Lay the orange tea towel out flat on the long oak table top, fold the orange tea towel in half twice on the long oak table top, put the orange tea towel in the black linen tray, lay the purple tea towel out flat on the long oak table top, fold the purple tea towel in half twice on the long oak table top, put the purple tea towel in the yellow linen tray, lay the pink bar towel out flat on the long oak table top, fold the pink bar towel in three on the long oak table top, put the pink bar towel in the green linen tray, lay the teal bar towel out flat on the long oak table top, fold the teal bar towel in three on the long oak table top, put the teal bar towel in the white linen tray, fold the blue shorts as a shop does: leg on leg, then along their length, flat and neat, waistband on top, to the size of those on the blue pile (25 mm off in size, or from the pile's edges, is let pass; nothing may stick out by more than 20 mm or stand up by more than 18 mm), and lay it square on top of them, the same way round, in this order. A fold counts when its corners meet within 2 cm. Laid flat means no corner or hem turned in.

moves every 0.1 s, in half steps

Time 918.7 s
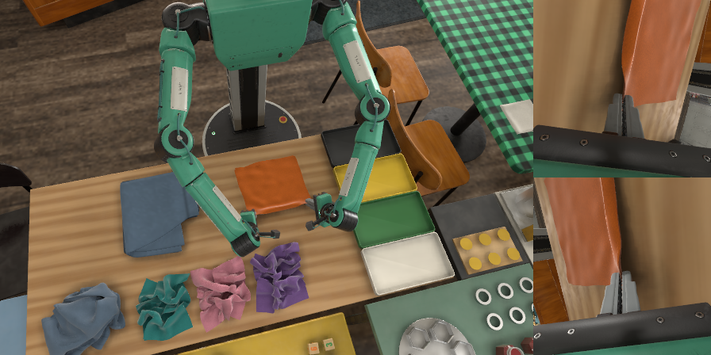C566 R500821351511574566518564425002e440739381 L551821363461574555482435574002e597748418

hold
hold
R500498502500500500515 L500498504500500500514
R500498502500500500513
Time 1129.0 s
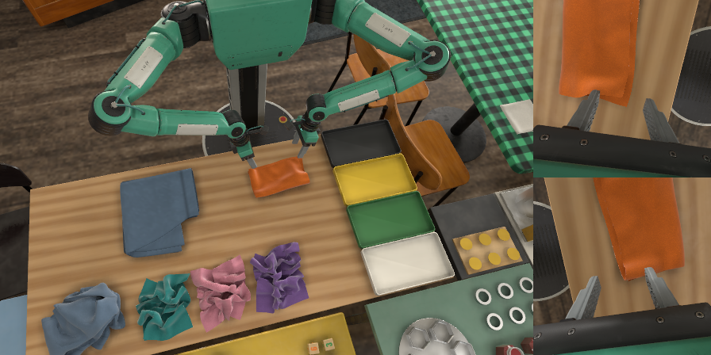C566 R499806400529595489523482404060e403710387 L541807411479595478479517596059e635714440

R490488495505500494500 L498506498501528492500
R487488493507500493493 L496508496501534492493
R487488493507498493500 L496508498501536492500
R487486493505500492496 L498508498501536492500
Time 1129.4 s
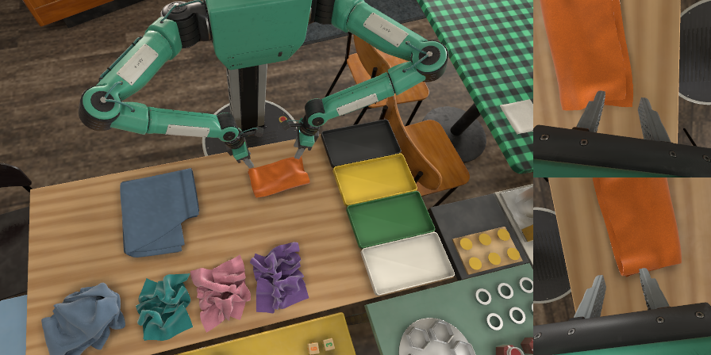C566 R496803398535594494522485404042e396709390 L541809410480597484505517598045e632711437

R488486495505500492500e464510519 L498508498501536492500
R488488495507498493500e462518520 L498508496499536492500
R488488495507498493500e466516519 L498508496499534492500
R488488495507500493500 L498508498501534492503
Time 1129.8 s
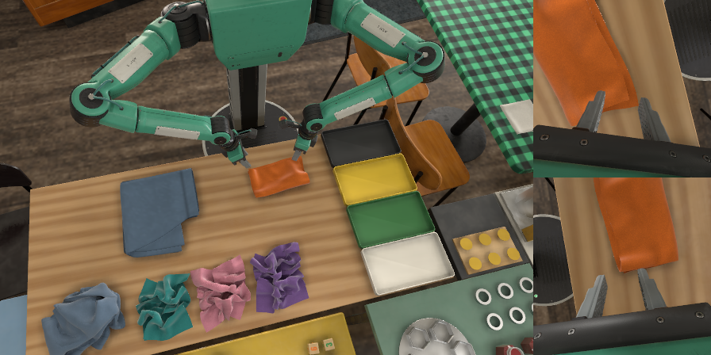C566 R494801396540592498522488403042e388711394 L540811409482598489532516594045e628708433

R488486495507500493500 L500508498501534492500
R488486495505500492500 L500508498501536492496
R491484493505500492500 L500506498501534492500e485506488
R491484493505498492500 L498508498501534490500e493520491
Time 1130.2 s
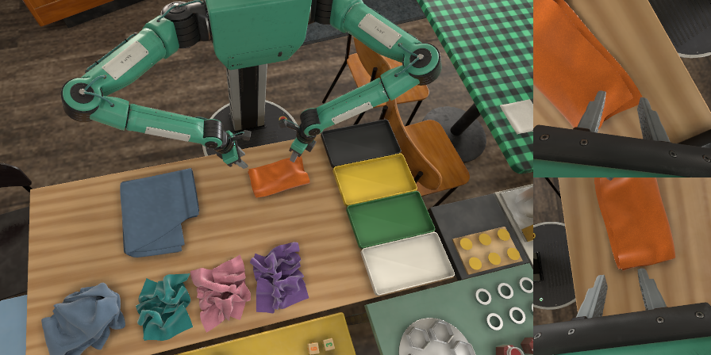C566 R491798395545589502522491403042e382711398 L540813408486599494556513582044e624707430

R491484493507498493500 L498508498501534490500
R490484495507500493500e483496514 L498508496501536492500
R488486495507500493500 L500508496501536492500
R488488495505498494500 L500508498501534492500
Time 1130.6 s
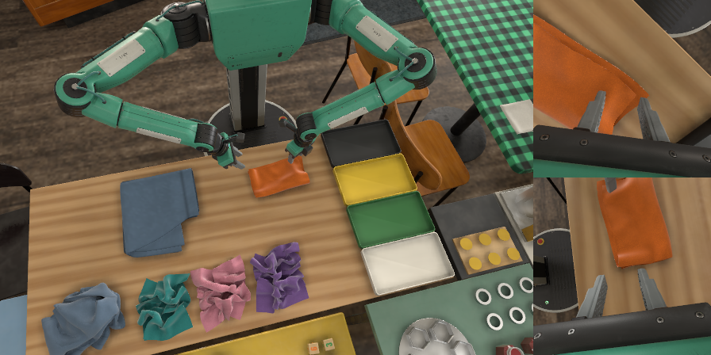C566 R489795393550587507522495403042e377711402 L540815406491600498576508564044e620709427

R489486493505498494500 L500508498501534492500
R489484493507500493500 L498508498499536492500
R488486495507500493500 L500508496499534492500
R490484495505498492500 L498508496501534492500
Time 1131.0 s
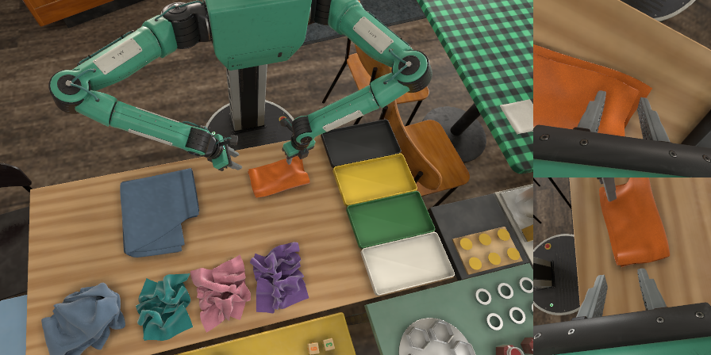C566 R486792391554583511523498403042e373713406 L540817405497600500590503543044e616708424

R493484493505498492500 L498508496501532492500
R496490498504500496500 L500504498501520494500
L502500502500508498500
hold
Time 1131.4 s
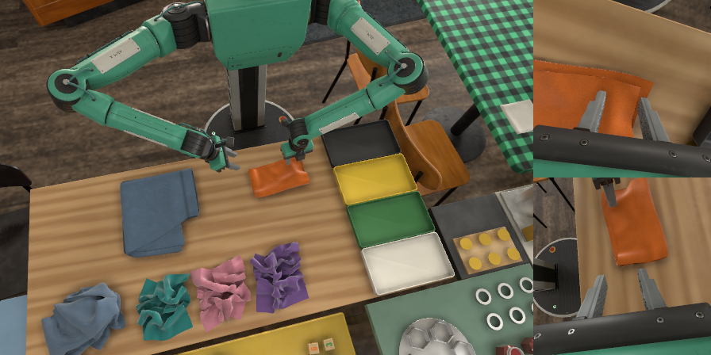C566 R485791390556582513523500403042e371714408 L539818405500600500595499531044e612708422

hold
hold
hold
L498506502
L498514502
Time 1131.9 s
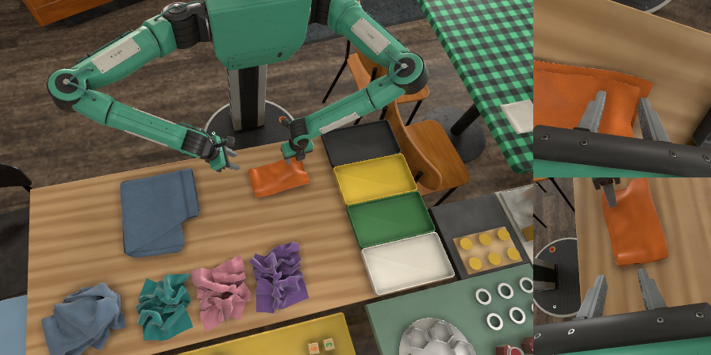C566 R485791390556582513523500403042e371714408 L539819405500600500595500531044e612709422

L498518502
L498518502e502526498
L496518504e508534501
R502498502 L498516504e506534501
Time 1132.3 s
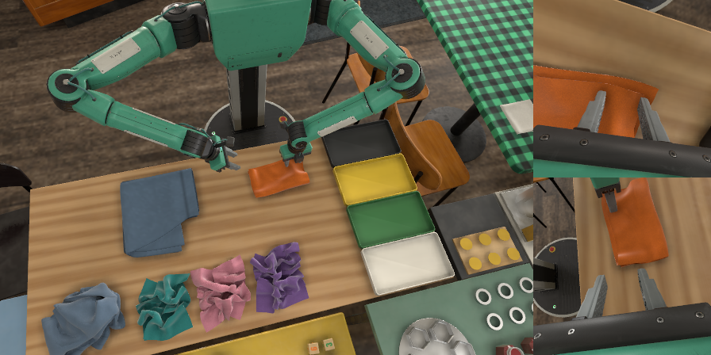C566 R485791390556582513523500403042e370714408 L538823405500600500595500531044e612714422

L500508502e504520500
hold
hold
hold
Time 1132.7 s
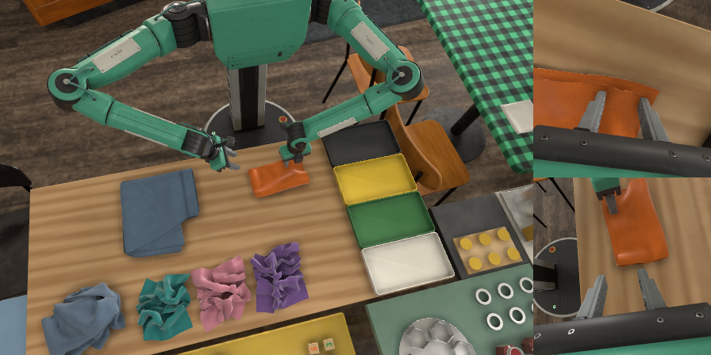C566 R485791390556582513523500403042e371713408 L538824405500600500595500531044e613716422

hold
hold
L502502502500500500497
hold
L502502502500500500497
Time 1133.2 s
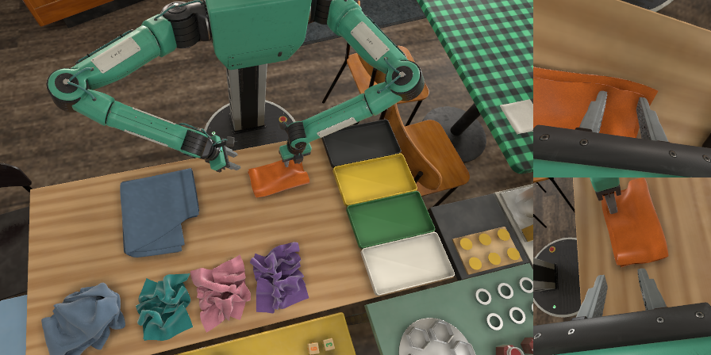C566 R485791390556582513523500403042e371713408 L538824405500600500595500531038e613716422

hold
L502502504500500500497
hold
L502502504500500500497
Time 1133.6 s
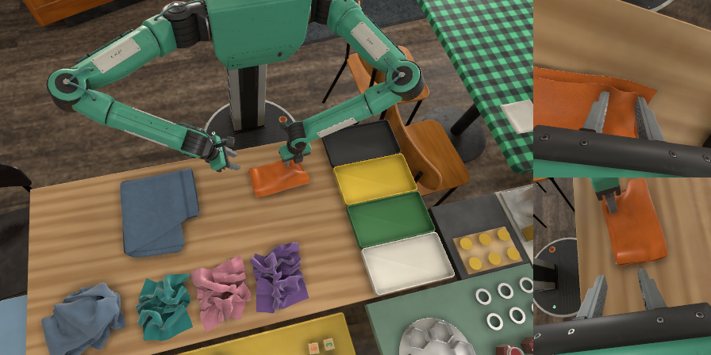C566 R485791390556582513523500403042e371713408 L538824405500600500595500531033e613716422

hold
L502502502500500500497
hold
L502502504500500500497
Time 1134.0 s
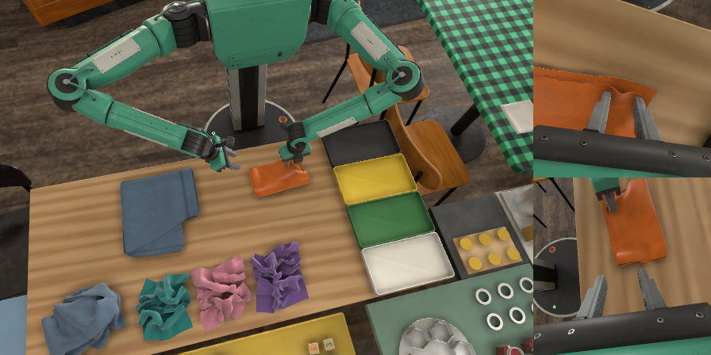C566 R485791390556582513523500403042e371713408 L538824405500600500595500531028e613716422

hold
L504502502500500500497
hold
L502502504500500500497
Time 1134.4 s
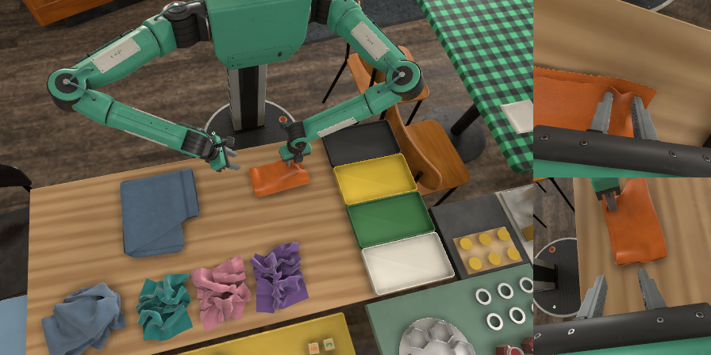C566 R485791390556582513523500403042e371713408 L538824405500600500595500531023e613716422

hold
L502502502502500500497
hold
L502502504500500500497
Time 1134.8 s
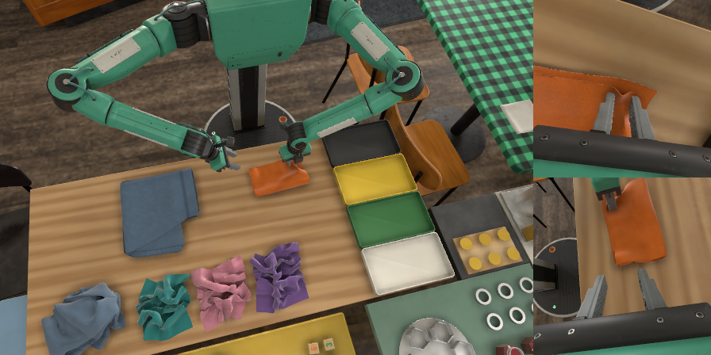C566 R485791390556582513523500403042e371713408 L538824405500600500595500531018e613716422

hold
L502502502500500500497
hold
L502502504500500500497
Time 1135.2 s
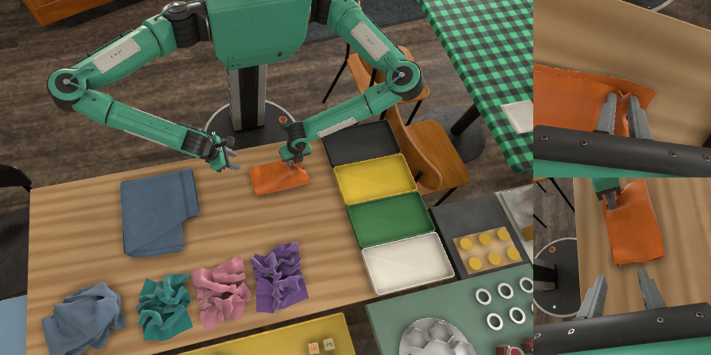C566 R485791390556582513523500403042e371713408 L538824405500600500595500531014e613716422

hold
L502502504500500500497
hold
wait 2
L502502502500500500495
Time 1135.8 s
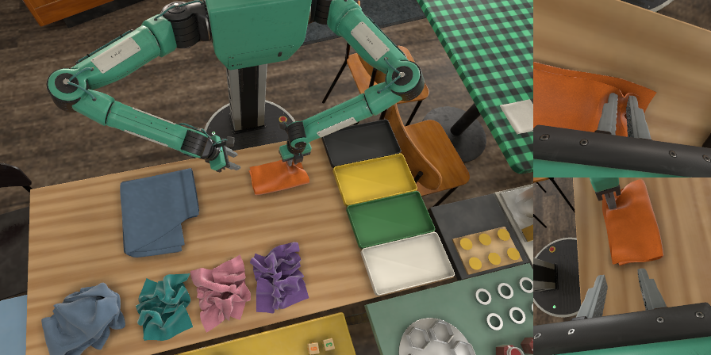C566 R485791390556582513523500403042e371713408 L538824405500600500595500531011e613716422

hold
hold
hold
R502496500501500494500 L502480504500500500496
R500494498503500486500 L502456504
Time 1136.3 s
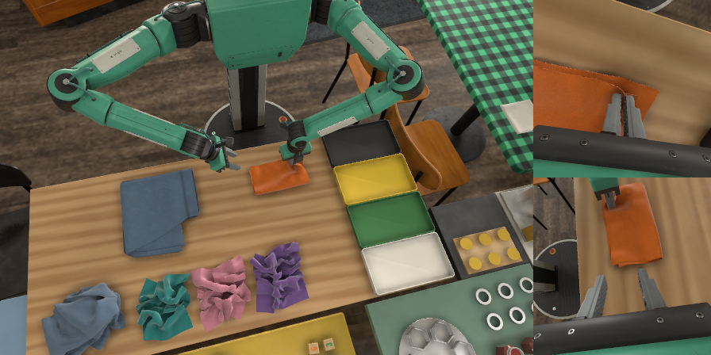C566 R485791390558580513523499403042e370714408 L538821405500600500595500531005e613715422

R498492498504500484500 L502446504500500500497
R498492496504500484500 L502446502
R501494494504500482500 L504440496
R501500494504500480500 L505436494e509458513
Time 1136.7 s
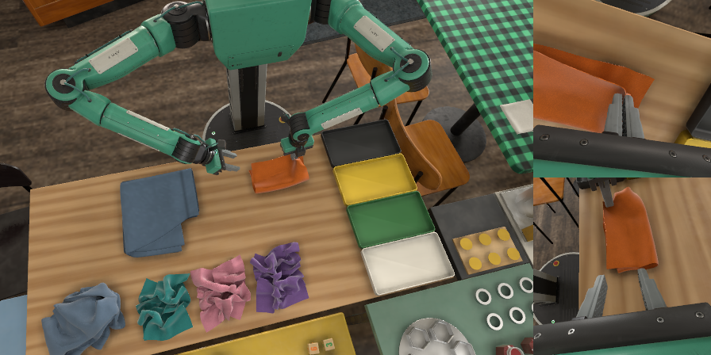C566 R485790388568571516523500403042e366718412 L539809404500600500595500531002e616708424

R499502494504500478500 L503434494e507458513
R497502494504500478500 L501434494500500500504e507462513
R497502494506500478500 L503432494e509464515
R499502492506500478500 L505432494e508464517
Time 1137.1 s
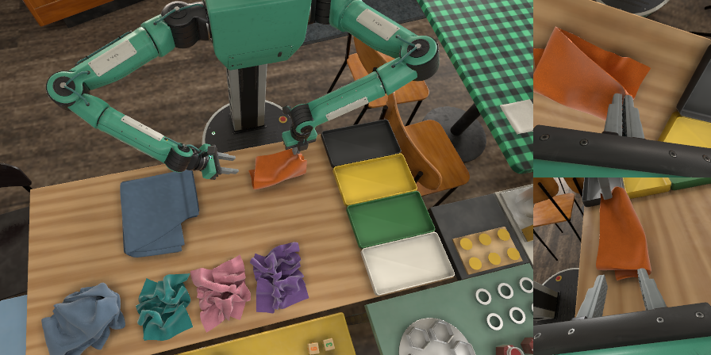C566 R484791386579559519523500403042e363725416 L539794403500600500595500531002e618698428

R499502492504500478500 L503434494e508466517
R497502494504500478500 L503434494e507468515
R497502494504500478500 L503432494e506468517
R499500494506500478500 L503432494e506468517
